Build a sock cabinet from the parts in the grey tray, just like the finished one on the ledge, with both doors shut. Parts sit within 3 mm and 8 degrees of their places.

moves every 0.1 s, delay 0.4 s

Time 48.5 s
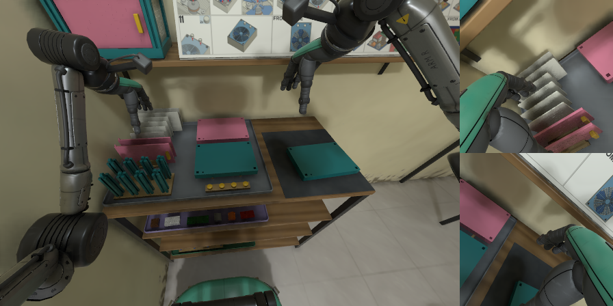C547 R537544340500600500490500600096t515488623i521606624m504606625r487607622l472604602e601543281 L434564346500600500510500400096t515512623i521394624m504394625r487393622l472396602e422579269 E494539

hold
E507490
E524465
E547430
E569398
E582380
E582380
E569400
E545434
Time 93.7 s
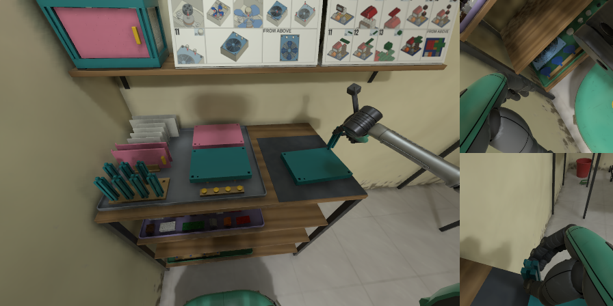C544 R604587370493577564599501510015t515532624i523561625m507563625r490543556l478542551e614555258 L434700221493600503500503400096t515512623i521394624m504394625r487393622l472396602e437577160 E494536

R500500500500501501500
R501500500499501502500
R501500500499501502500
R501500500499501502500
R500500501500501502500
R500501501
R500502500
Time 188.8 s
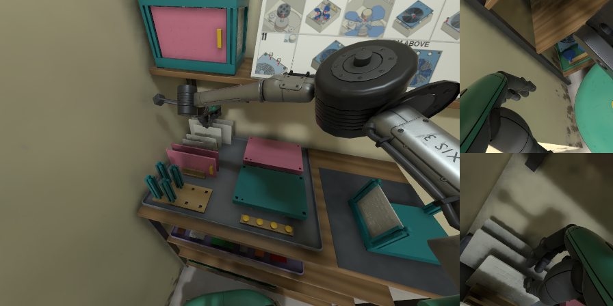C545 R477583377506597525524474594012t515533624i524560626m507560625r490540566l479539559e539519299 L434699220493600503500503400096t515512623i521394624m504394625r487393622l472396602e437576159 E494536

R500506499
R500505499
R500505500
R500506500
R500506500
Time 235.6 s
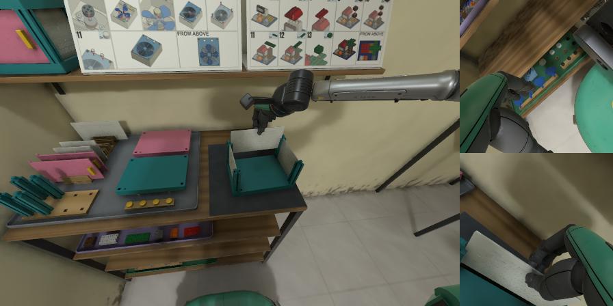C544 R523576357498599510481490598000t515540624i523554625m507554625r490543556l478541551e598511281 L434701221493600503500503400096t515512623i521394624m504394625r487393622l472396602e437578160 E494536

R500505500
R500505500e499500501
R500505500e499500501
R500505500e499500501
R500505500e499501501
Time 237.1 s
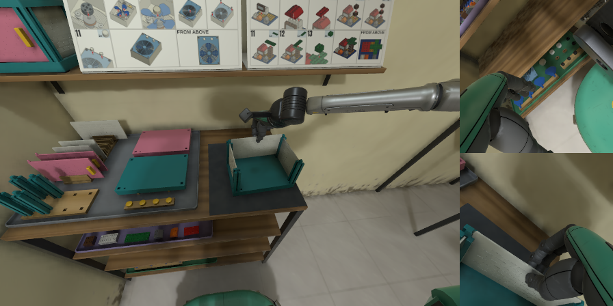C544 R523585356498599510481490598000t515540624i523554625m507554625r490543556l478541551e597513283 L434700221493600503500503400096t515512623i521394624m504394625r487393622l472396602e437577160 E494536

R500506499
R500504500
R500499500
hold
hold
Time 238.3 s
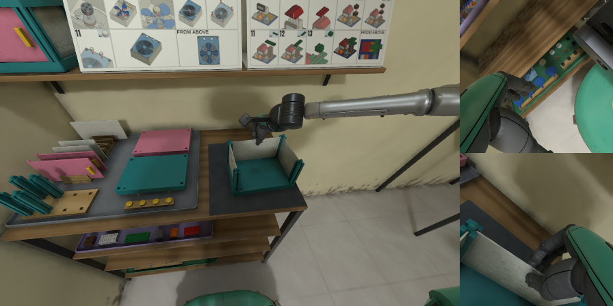C544 R523587356498599510481490598002t515538624i524555625m506555625r490543556l478541551e596514283 L434700221493600503500503400096t515512623i521394624m504394625r487393622l472396602e437577160 E494536

Rt500499500i500502500m500502500
Rt500498500i500503500m500503500
Rt500495500i500505500m500505500r500499502l500499501
Rt500495500r500496504l500499504
Rt500496500m500503500r500499505l500499503
Rr500499503l501499505
Rr500501504l501499504
Rl501499504
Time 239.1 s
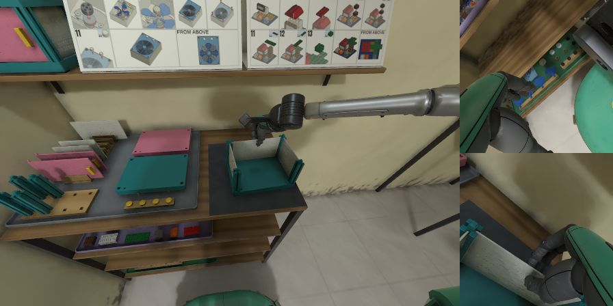C544 R523587356498599510481490598012t515533624i523561625m506561625r490541559l478540554e596514283 L434700221493600503500503400096t515512623i521394624m504394625r487393622l472396602e437577160 E494536

Rr500500503l500500502
hold
Rr500500502l500500501
R500499500r500500502
R500496500r500499501
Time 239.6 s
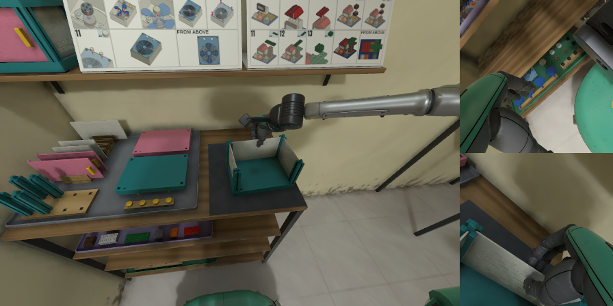C544 R523587356498599510481490598014t515532624i523561625m506562625r490541564l479539559e596514283 L434700221493600503500503400096t515512623i521394624m504394625r487393622l472396602e437577160 E494536

R500491500r500499501
R500485500
R497480498
R490478495500501500500
R480477490500502500500
R469479484500503500500
R460480481500504500500
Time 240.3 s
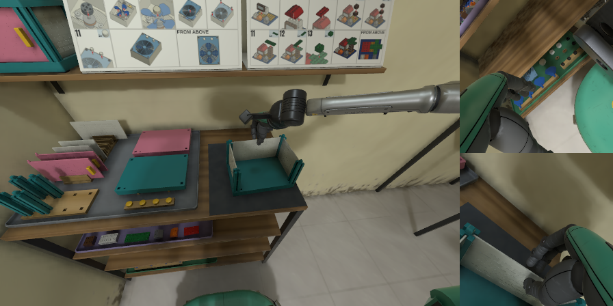C544 R522582356498599510481489598014t515532624i523561625m506562625r490540566l479539560e597512282 L434700221493600503500503400096t515512623i521394624m504394625r487393622l472396602e437577160 E494536

R455485480500504500500e468484514
R453490480500503500500e463485515
R451495481499503500500e459489516
R450496482499503500500e456491515
R450499481499503500500e453494513
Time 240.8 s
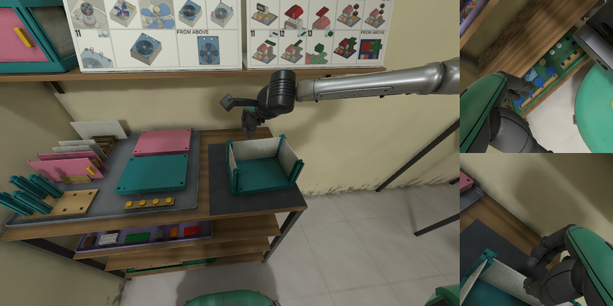C544 R508572349499599511486489598014t515532624i523561625m506562625r490540566l479539560e587505287 L434700221493600503500503400096t515512623i521394624m504394625r487393622l472396602e437577160 E494536

R450499481500503500500
R451498481500504500500
R451498481499504501500
R452498482499503500500
R457499484500502500500
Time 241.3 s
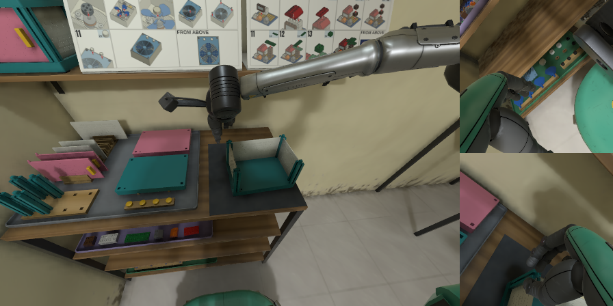C544 R483570340499600510492490599014t515532624i523561625m506562625r490540566l479539560e564501294 L434700221493600503500503400096t515512623i521394624m504394625r487393622l472396602e437577160 E494536

R468499488500502500500
R480499492
R491499496
hold
hold
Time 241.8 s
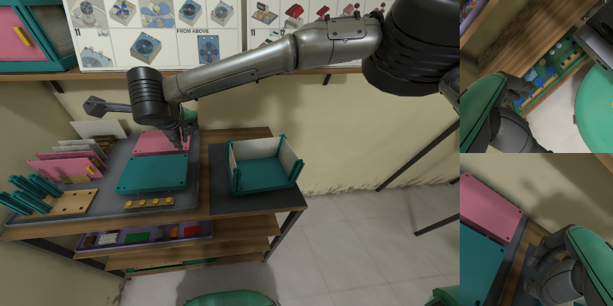C544 R459569331500600509497491600014t515532624i523561625m506562625r490540566l479539560e542502295 L434700221493600503500503400096t515512623i521394624m504394625r487393622l472396602e437577160 E494536

hold
hold
B500502501
B503509503
B506521508
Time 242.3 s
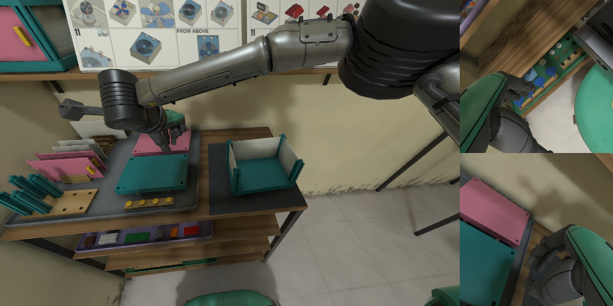C544 R456569329500600509498491600014t515532624i523561625m506562625r490540566l479539560e539502294 L434700221493600503500503400096t515512623i521394624m504394625r487393622l472396602e437577160 E494536

B510535514
B513547518
B515556521
B516561523
B516561524
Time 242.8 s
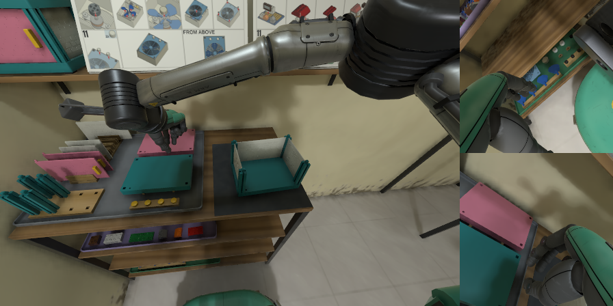C544 R455569329499600509498491600014t515532624i523561625m506562625r490540566l479539560e538502294 L433700221493600503500503400096t515512623i521394624m504394625r487393622l472396602e435577160 E494536

B516558523
B514552520
R502499500 B512544516
B508531512
B505517507
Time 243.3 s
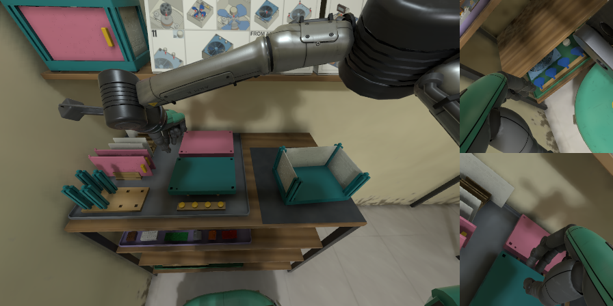C544 R456569329500600509498491600014t515532624i523561625m506562625r490540566l479539560e540502294 L434700220494600503500503400096t515512623i521394624m504394625r487393622l472396602e437577160 E494536

hold
hold
hold
hold
hold
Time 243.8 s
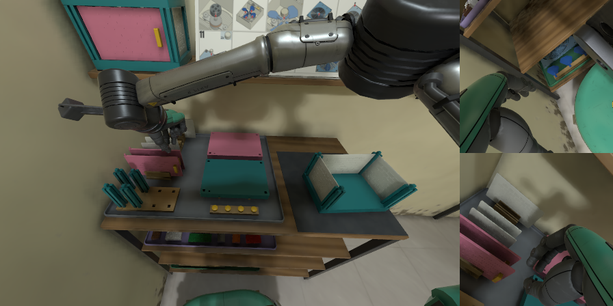C544 R456569329500600509498491600014t515532624i523561625m506562625r490540566l479539560e540502294 L434700221494600503500503400096t515512623i521394624m504394625r487393622l472396602e437577160 E494536

hold
hold
R500500500i500501500
R494503502i500500501
R486507505499501500500
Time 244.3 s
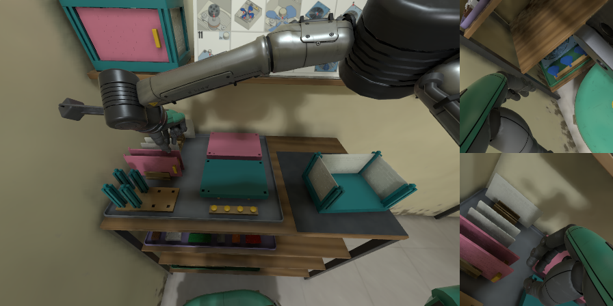C544 R456569329500600509498491600014t515532624i523561625m506562625r490540566l479539560e540502294 L434700221494600503500503400096t515512623i521394624m504394625r487393622l472396602e437577160 E494536

R475513509498503500500i500499500e476525504
R467518512498503500500e469541505
R466521513498503500500e468547503
R470519511e471540498
R477518508500501501500e477534496
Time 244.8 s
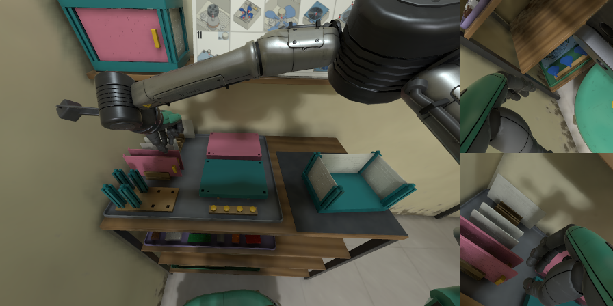C544 R450571331500600507500493600014t515532624i523561626m506562625r490540566l479539560e534506295 L434700221493600503500503400096t515512623i521394624m504394625r487393622l472396602e437577160 E494536

R483512506501501501500e483524495
R489511504e489518496
R493509502e493514498
Re497506499
hold
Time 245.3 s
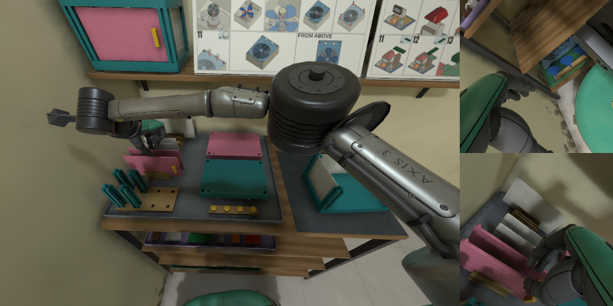C544 R436581336500600505503495600014t515532624i524561625m506562625r490540566l479539560e520526294 L434700221493600503500503400096t515512623i521394624m504394625r487393622l472396602e437577160 E494536

hold
R500500500
hold
R499502501
R499504501e498506499
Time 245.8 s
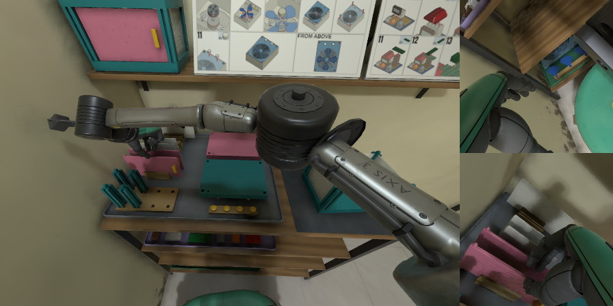C544 R435583337500600505503495600014t515532624i524561625m506562625r490540566l479539560e518529294 L434700221493600503500503400096t515512623i521394624m504394625r487393622l472396602e437577160 E494536

R499505501e499510500
R499505500e500510500
R500507500e500508500
R500505500
R501506500
R500506499
